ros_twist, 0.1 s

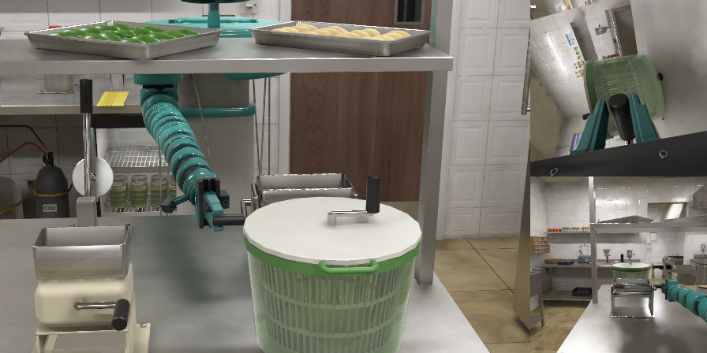R 1049 -19 1034, 98 20 -8, -8 0 -100, 27. Camera 2622 -54 1612, -95 8 -30, 8 100 0

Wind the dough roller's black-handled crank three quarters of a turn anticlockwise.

twist: {linear: {x: 0.008, y: 0.008, z: 0.100}, angular: {x: 0.00, y: 0.00, z: 0.00}}
gripper: {position: 0.020}
